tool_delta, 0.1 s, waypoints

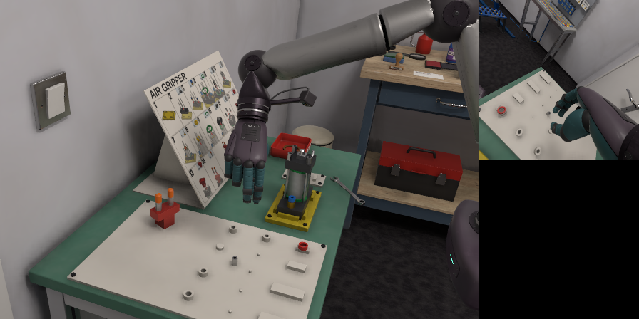R 53 453 749, 0 100 1, -11 1 -99, 17, tips 15 31 125, 24 63 126, 7 63 125, -10 41 66, -22 40 59. Base. Camera 588, 3 46 89, 100 -6 0

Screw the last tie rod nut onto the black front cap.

R480547570499500398499t500501499i500500500m500500500r500500500l500500500 B500500499
